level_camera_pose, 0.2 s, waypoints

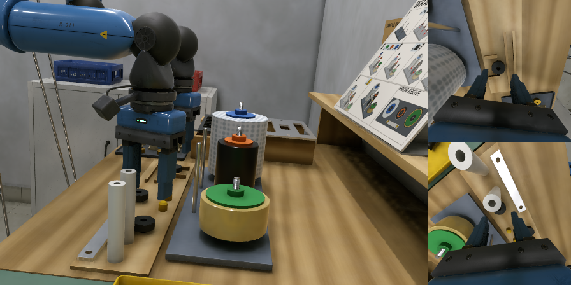R -85 225 598, 0 100 0, -91 0 41, 50. L -72 231 888, 0 100 0, -92 0 38, 50. Base. Camera 303, 2 24 97, 100 -8 0
R479556399500600500409500541050 L482558472500600500408500538050 B500500500

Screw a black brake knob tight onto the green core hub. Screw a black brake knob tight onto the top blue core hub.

R479560399500600500409500541050 L482561471500600500403500526050
